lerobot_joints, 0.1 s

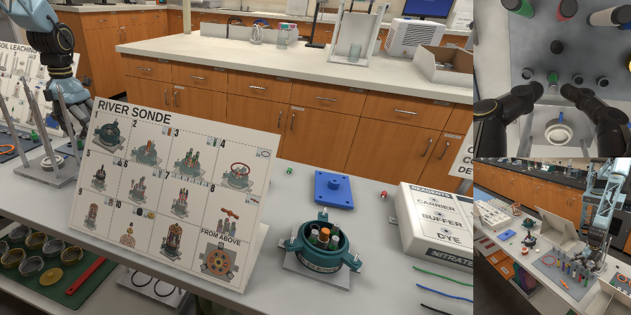R joints -24 53 -15 96 22 34 98, 742 156 71, 0 0 -100, -21 -98 0, 22, tips 0 -24 176, 30 125 157, 0 21 178, -30 125 157. Torso joints 605. Base. Camera 3 -413 480, 86 6 -51, 11 -99 6
{"j1.pos": -23.7, "j2.pos": 53.3, "j3.pos": -15.0, "j4.pos": 96.1, "j5.pos": 21.7, "j6.pos": 33.7, "j7.pos": 98.2, "grip.pos": 14, "thumb_x.pos": 0.0, "thumb_y.pos": -23.7, "thumb_z.pos": 175.9, "index_x.pos": 30.3, "index_y.pos": 124.8, "index_z.pos": 156.7, "middle_x.pos": 0.0, "middle_y.pos": 21.3, "middle_z.pos": 178.2, "ring_x.pos": -30.3, "ring_y.pos": 124.9, "ring_z.pos": 156.7, "t1.pos": 604.5, "forward.pos": 0.0, "left.pos": 0.0, "turn_left.pos": 0.0}

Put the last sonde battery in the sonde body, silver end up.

{"j1.pos": -23.3, "j2.pos": 54.3, "j3.pos": -14.5, "j4.pos": 96.0, "j5.pos": 22.1, "j6.pos": 32.6, "j7.pos": 97.8, "grip.pos": 14, "thumb_x.pos": 0.0, "thumb_y.pos": -23.6, "thumb_z.pos": 176.0, "index_x.pos": 30.3, "index_y.pos": 124.9, "index_z.pos": 156.6, "middle_x.pos": 0.0, "middle_y.pos": 21.4, "middle_z.pos": 178.2, "ring_x.pos": -30.3, "ring_y.pos": 124.9, "ring_z.pos": 156.7, "t1.pos": 604.6, "forward.pos": 0.0, "left.pos": 0.0, "turn_left.pos": 0.0}
